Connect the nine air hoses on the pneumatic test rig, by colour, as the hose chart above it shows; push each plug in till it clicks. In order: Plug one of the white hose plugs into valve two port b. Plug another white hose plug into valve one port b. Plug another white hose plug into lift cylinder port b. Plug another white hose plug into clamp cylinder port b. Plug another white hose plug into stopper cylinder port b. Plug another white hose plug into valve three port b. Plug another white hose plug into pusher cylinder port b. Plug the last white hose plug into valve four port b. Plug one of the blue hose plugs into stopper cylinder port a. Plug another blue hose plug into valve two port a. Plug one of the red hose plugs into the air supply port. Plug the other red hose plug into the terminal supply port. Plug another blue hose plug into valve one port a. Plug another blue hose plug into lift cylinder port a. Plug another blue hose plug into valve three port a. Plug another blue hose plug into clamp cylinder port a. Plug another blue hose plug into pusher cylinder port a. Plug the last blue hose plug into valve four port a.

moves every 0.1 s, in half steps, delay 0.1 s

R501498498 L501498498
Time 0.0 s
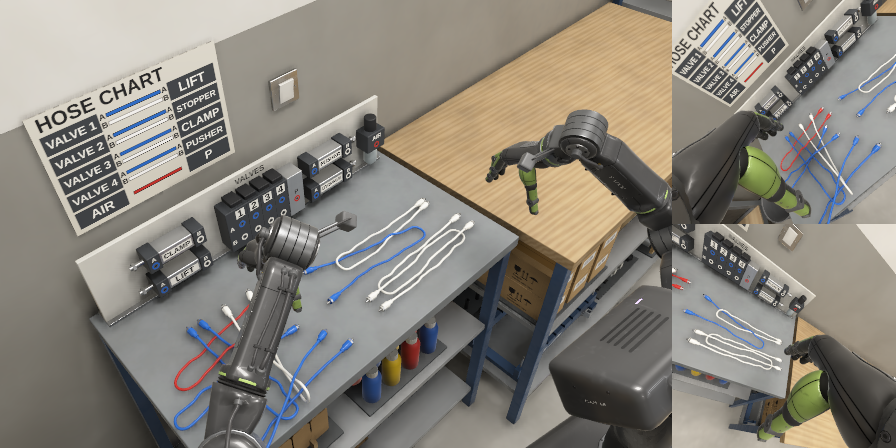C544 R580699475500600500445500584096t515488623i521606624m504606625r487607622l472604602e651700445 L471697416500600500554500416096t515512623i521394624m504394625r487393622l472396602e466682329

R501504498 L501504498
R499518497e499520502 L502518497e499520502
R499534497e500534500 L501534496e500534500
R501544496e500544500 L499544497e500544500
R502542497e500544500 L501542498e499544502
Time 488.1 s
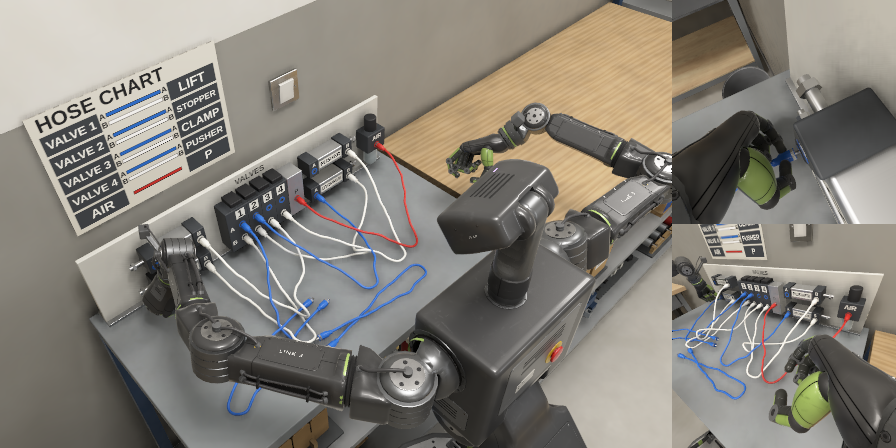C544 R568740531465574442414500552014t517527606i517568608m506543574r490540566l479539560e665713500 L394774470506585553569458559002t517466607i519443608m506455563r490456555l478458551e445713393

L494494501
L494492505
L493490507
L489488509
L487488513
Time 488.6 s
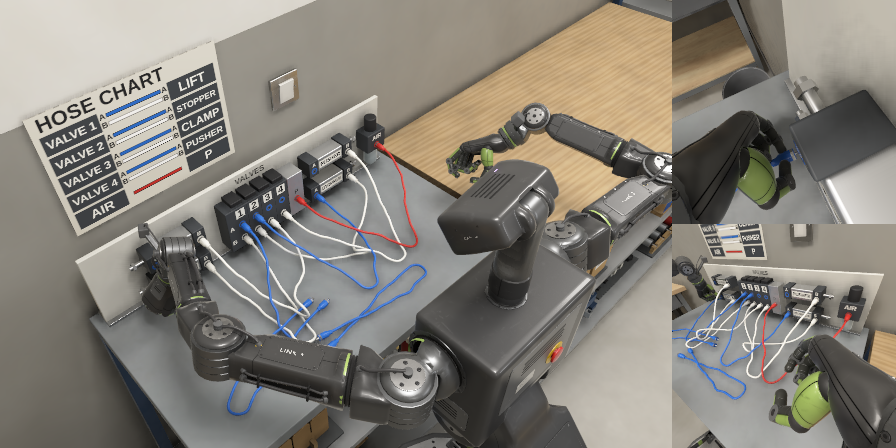C544 R568740531465574442414500552014t517527606i517568608m506543574r490540566l479539560e665713501 L393774471506585553569458559002t516466606i519442608m506455563r490456555l478458551e446713395

L485488514
L487492513
L490496510
hold
hold
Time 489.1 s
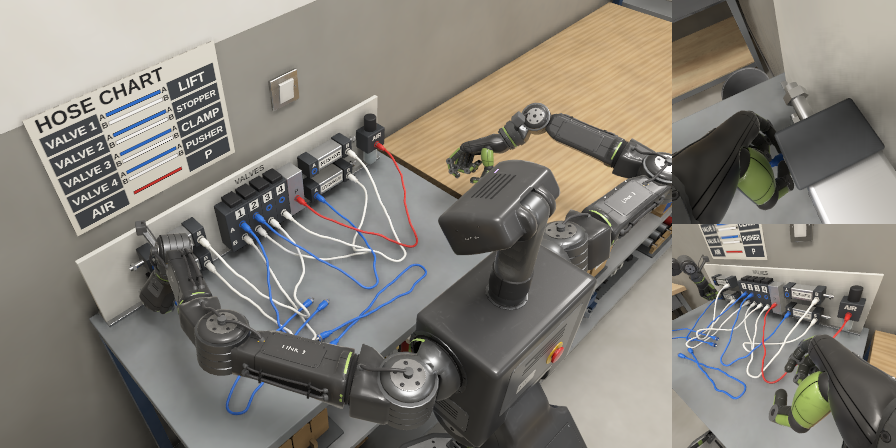C544 R568740531465574442414500552014t517527606i517568608m506543574r490540566l479539560e665713500 L392774472506585553569458560002t515466606i519442609m506455563r490456555l478458551e446714398

hold
L497496501505498503500
L501498496510496507500
L502500494510496510500t507483491
L503500492509496508500
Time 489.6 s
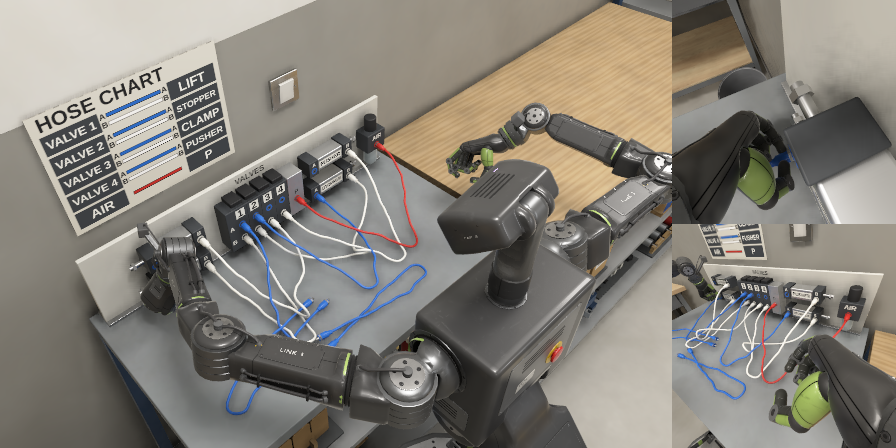C544 R568740531465574442414500552014t517527606i517568608m506543574r490540566l479539560e665713500 L392774472501582557569458559002t516466606i519442609m506455563r490456555l478458551e445714393

L503500492507496505500
hold
L499498494
hold
R499498494 Lt503487493i502513491
R492498490501502498500 Lt501495498i500505497
R482502483503504499500 Lt500501500i500499500
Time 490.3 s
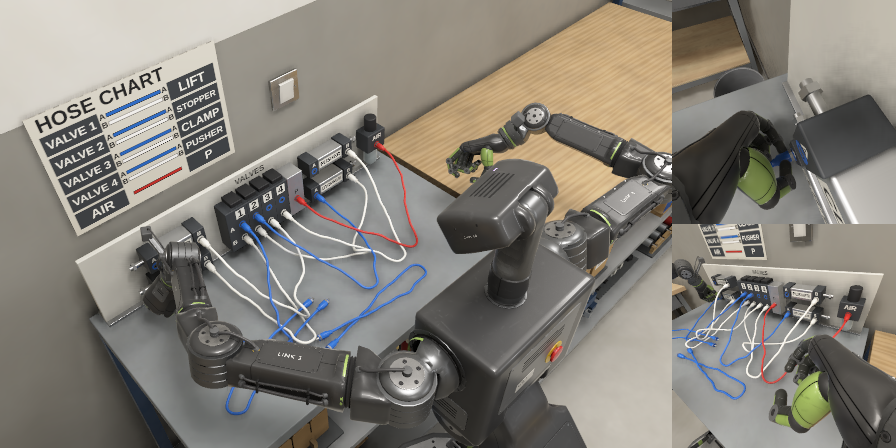C544 R568740531465574442415500552014t517527606i517568608m506543574r490540566l479539560e665713500 L392774472498581559569458559003t518466607i520442609m506455563r490456555l478458551e445714391

R462508467504506498500 L498496496t499504501i498497499
R442514453505510496500 L499496497t500506501i500494500
R422518447505512496500 L502494494t500508498i499489499m500501505r500502504l500502504
R410522443505512496500 L505486489t500506499i499492500m500501506r500501503l500501503
R405524440506514495500 L513470477500502500500t500502499i499496499m500499507r500501505l501502506
